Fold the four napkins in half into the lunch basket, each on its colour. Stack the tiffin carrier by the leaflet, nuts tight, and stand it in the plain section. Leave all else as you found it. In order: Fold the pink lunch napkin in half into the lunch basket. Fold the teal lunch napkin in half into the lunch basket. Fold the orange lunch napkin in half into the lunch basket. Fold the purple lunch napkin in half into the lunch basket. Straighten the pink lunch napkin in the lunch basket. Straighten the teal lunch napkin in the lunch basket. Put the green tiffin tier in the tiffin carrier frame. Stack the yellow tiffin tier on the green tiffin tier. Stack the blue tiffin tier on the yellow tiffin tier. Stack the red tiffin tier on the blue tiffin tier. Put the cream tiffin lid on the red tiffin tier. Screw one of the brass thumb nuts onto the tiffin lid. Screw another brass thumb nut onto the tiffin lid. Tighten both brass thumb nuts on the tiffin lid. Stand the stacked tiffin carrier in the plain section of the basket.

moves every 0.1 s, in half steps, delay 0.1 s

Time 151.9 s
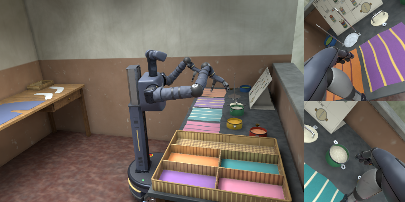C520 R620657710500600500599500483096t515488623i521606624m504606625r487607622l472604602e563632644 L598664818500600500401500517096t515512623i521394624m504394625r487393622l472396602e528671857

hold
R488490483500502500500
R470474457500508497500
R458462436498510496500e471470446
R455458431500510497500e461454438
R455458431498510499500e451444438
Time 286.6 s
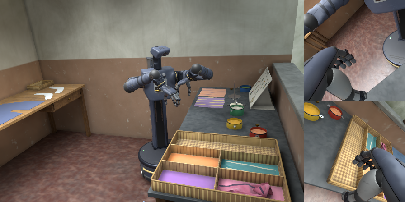C520 R524646628501600500589499454070t515504624i521589626m504589625r488590621l472591608e446629689 L548645675498600501589502454070t514496624i521411625m504411625r487410622l473409609e599626722

R502498501 L500498503 B500500572
L500498503 B500500576
B500500578
B500500580
B500500582
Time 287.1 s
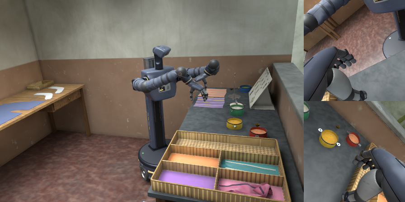C520 R570646642501600500598499481070t515504624i521589626m504589625r488590621l472591608e478629678 L580645693498600500598502480070t514496624i521411625m504411625r487410622l473409609e616626752

B500500584
B500500586
B500500587
R500500503 B500500587
B500500587
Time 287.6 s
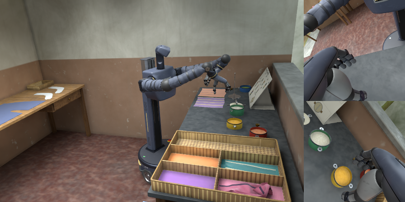C520 R616646672501600500599499513070t515504624i521589626m504589625r488590621l472591608e516629678 L609645724498600500599502512070t514496624i521411625m504411625r487410622l473409609e625626791

B500500588
B500500588
B500500587
B500500586
R498498499 B500501584
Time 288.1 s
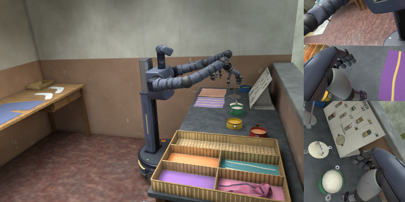C520 R650646716501600501590499544070t515504624i521589626m504589625r488590621l472591608e554629689 L627645763498600499590502543070t514496624i521411625m504411625r487410622l473409609e620626831

B500501583
B500501581
B500501579
B500501576
B500501573
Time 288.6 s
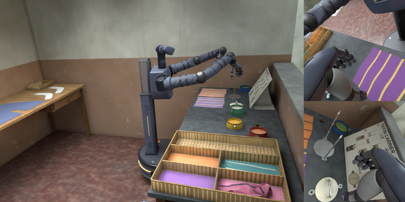C520 R668646765501600501572499569070t515504624i521589626m504589625r488590621l472591608e584629711 L632645803499600499573502568070t514496624i521411625m504411625r487410622l473409609e604626866

B499501570
B499501566
B500501563
B500501559
R501500498 B500501555
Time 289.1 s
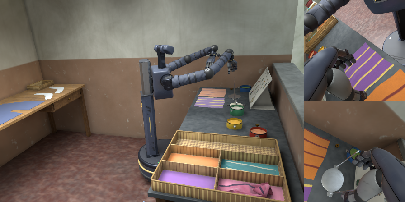C520 R670646809501600501553499585070t515504624i521589626m504589625r488590621l472591608e604629736 L626645836499600498554502584070t514496624i521411625m504411625r487410622l473409609e583626891

R500500497 B500501550
B500501546
R500500497 L500500497 B499501541
B499501537
B500501532
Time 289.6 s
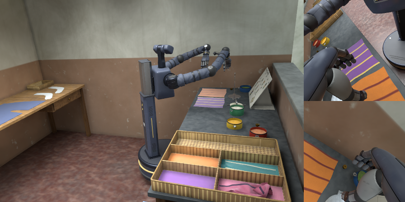C520 R666646838500600501537499593070t515504624i521589626m504589625r488590621l472591608e614629755 L618645857499600498538502592070t514496624i521411625m504411625r487410622l473409609e565626905

B500501527
R501500498 B500501521
L501500498 B500501516
R501498496 B500501511
hold
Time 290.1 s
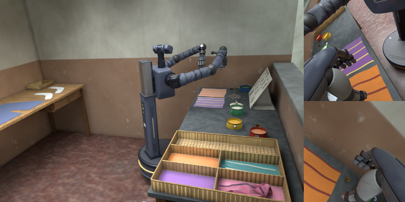C520 R662646852500600501529499596070t515504624i521589626m504589625r488590621l472591608e617629766 L612645867499600498530502595070t514496624i521411625m504411625r487410622l473409609e555626910

hold
L500498497
hold
hold
L500500500
hold
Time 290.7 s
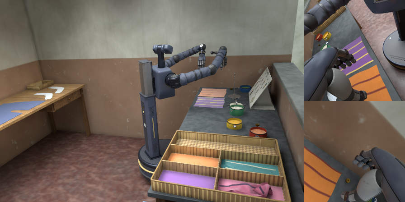C520 R662646852500600501529499596070t515504624i521589626m504589625r488590621l472591608e617629767 L612645867499600498530502596070t514496624i521411625m504411625r487410622l473409609e554626911

hold
R500506500 L500504500
R503534500 L502532497
R507566498 L505562494
R511582496500502500500 L506578492500502500500
R510582493 L506582492e500538510
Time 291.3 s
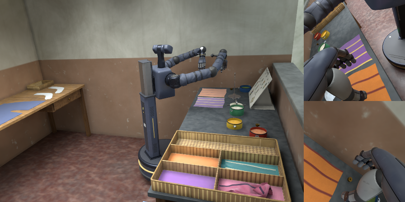C520 R663655852500600501529499596070t515504624i521589626m504589625r488590621l472591608e618633765 L613654867499600498530502595070t514496624i521411625m504411625r487410622l473409609e554630912

R510578490 L506580492e500536507
R508578489500502500500 L508580493500502500500e500536503
R509580492 L506580495
R508582496e501534486 L506580492
R508582496e498534486 L505580494
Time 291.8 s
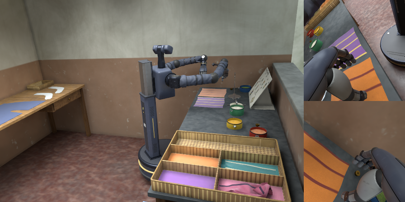C520 R666677850500600501531499595070t515504624i521589626m504589625r488590621l472591608e620646760 L615676865499600498531502595070t514496624i521411625m504411625r487410622l473409609e554640913

R508580493500502500500 L504580491498502499500
R508580493 L504582491
R508578493 L506582492
R505562496 L504564495
R503546500 L500544497
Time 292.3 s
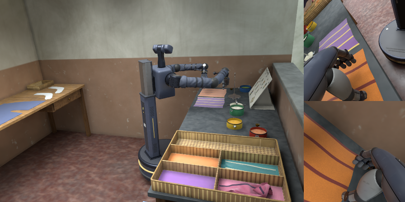C520 R668698848500600501531499595070t515504624i521589626m504589625r488590621l472591608e619656758 L616698863499600498532502595070t514496624i521411625m504411625r487410622l473409609e555651912

R499536502 L498534499
R497532500 L500532500
R499520502 L500522500
hold
hold
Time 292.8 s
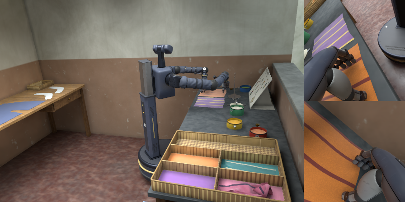C520 R668706848500600501531499595070t515504624i521589626m504589625r488590621l472591608e618661759 L616706862499600498532502595070t514496624i521411625m504411625r487410622l473409609e554656911

hold
hold
hold
L500498500
hold
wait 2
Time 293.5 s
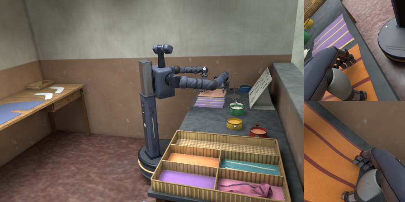C520 R668706848500600501531499595070t515504624i521589626m504589625r488590621l472591608e618661759 L616706862499600498532502595070t514496624i521411625m504411625r487410622l473409609e554656912

R500504500 L500504500
R501508498 L500508500e503496500
R500510500 L500512500
R500510500 L500510500
R500510500 L498512499
R500510500 L498510499
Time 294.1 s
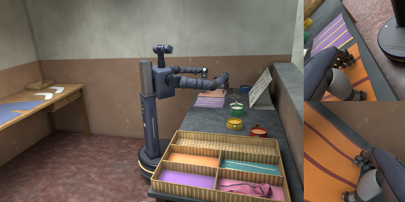C520 R668708848500600501531499595070t515504624i521589626m504589625r488590621l472591608e618662759 L616708862499600498532502595070t514496624i521411625m504411625r487410622l473409609e554656912

L500506500
Lt501499500
hold
R500504500 L500504500
Rt500505500i500497500m500496500r500495500l500496501 Lt501496500i500505500m500504500r500504500l500504501
Ri500496500m500495500r500494500l500495501 Lt500495500i500506500m500505500l500505501
Rl500495500 Li500506500m500505500r500504500l500504500
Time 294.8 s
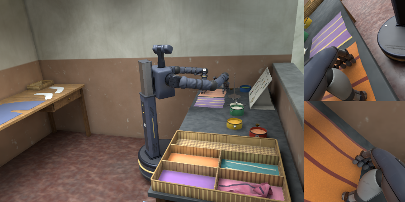C520 R668709848500600501531499595070t515504624i521588626m504589625r488589621l472590609e618662759 L616709862500600498532502595070t515496624i521412625m504412625r488411622l473410609e554657911

Rt500505500i500496500m500495500r500495500l500496500 Lt500494500i500506500m500505500r500504500l499500499
Rt500505500i500496500m500495500r500495500l500496500 Li500505500m500505500r500505500l499498498
Rt500506500i500496500m500495500r500495500l500495500 Li500505500m500505500r500505500
Ri500495500m500495500r500495500 Lt501494500i500505500m500505500r500505500
Rt500506500i500495500m500495500r500495500l500496500 Lt501493500i500505500m500505500r500505500l500503499
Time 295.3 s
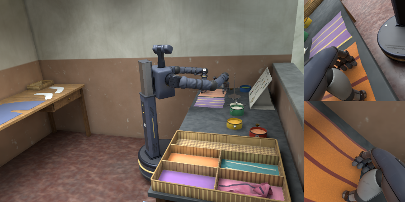C520 R668709848501600501531499595061t515507624i521582626m504583625r488580621l472582609e618662759 L616709862500600498532502595059t514494624i521421625m504419625r488418622l473416610e554657911

Ri500495500m500495500r500495500l500495500 Li500505500m500505500r500505500l500506500
Rt501506500i500495500m500495500r500495500l500495500 Lt500493500i500504500m500505500r500505500l500506500
Rt501506500i500494500m500495500r500496500l500495500 Lt500493500i500504500m500505500r500506500l500506500
Rt501506500i500494500m500495500r500496500l500495500 Li500504500m500505500r500506500l500506500
Rt500506500i500493499m500495500r500496500l500495500 Lt500493500i500505500m500505500r500506500l500506500
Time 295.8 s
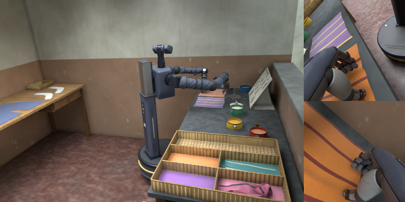C520 R668709848501600501531499595051t515510624i521576626m504577625r488572621l472575609e618662759 L616709862500600498532502595049t515491624i521428625m504426625r488426622l473422609e554657911

Rt500506500i500493499m500495500r500496500l500495500 Li500505500m500506500r500506500l500506500
Rt500506500i500494500m500495500r500496500l500495500 Lt501493500i500505500m500506500r500506500l500505500
Rt500506500i500496500m500495500r500496500l500495500 Lt501493500i500505500m500506499r500506500l500505500
Rt500507500i500496500m500495500r500496500l500495500 Lt501493500i500505500m500506499r500506500l500505500
Rt500507500i500495500m500495500r500496500l500494500 Lt500493500i500505500m500506500r500506500l500505500
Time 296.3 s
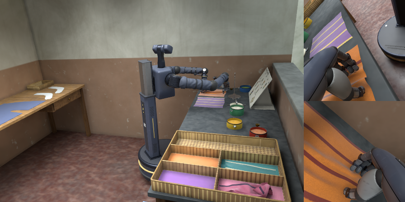C520 R668709848500600501531499595040t515513624i521567626m504570625r488566621l472567609e618662759 L616709862500600498532502595037t515486624i521435625m504433626r488435622l472431609e554657911

Rt500503500i500495500m500495500r500496500l501494500 Lt500493500i500505500m500505500r500506500l500505500
Ri500495500m500495500r500496500l501494500 Lt500492500i500505500m500505500r500506500l500505500
Ri500495500m500495500r500496500l500494500 Lt501492500i500505500m500505500r500506499l500504500
Ri500495500m500494500r500496500l500495500 Lt500491500i500506500m500505500r500506499l500505500
Ri500495500m500494500r500496500l500495500 Lt500490500i500506500m500505500r500506500l500504500
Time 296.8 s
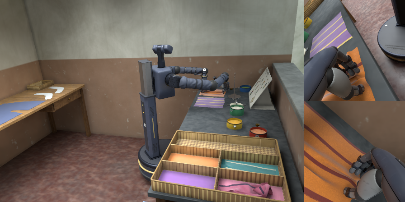C520 R668708848500600501531499595033t515514625i521560626m504564626r488560621l472558609e618662759 L616708862500600498532502595025t515482625i521442626m504441625r488444622l472439609e554657911

Ri500494500m500494500r500496500l500494500 Lt500490500i500506500m500505500r500505500l500505500
Ri500494500m500494499r500496500l500494500 Lt501488499i500506499m500505500r500505500l500505500
Ri500494500m500493499r500496500 Lt501487499i500507498m500506500l500505500
Ri500493499m500493499r500496500 Lt501487499m500506500l500505500
Rm500494500r500496500 Lt501490499l501505500
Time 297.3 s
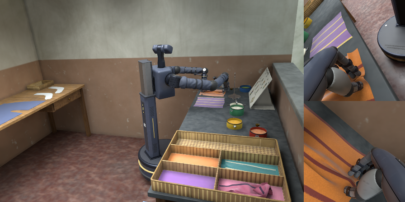C520 R668708849501600501531499595023t515516625i521552626m504556626r488554621l472550610e618662759 L616708862500600498532502595009t514473625i521451625m504448626r487452622l472446609e554657912

Rm500495500r500495500 Lt500491499m500501499
Rm500495500r500495500 Lt501492498i500501500m500502498
Rt500509499i500501500m500499499 Lt501488497i500503499m500504498
Rt500514499i500498500m500498499 Lt501485495i499506498m500505498
Rt501518498i500497499m500497498 Lm500505498
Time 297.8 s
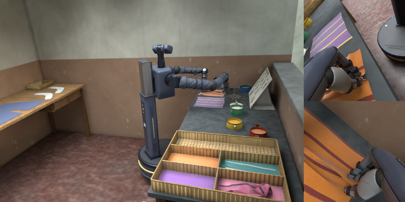C520 R668708849501600501531499595015t515518624i521545624m504550626r488547622l472549609e618662759 L616708862500600498532502595001t515468625i521452625m504451626r487453622l473451609e554657911

Rt500516498i500497499
Rt500513497m501495498 Lt502485496i500505498
Rm501496499 Lm501505498
Rt500507498m500496499
Lt502484496
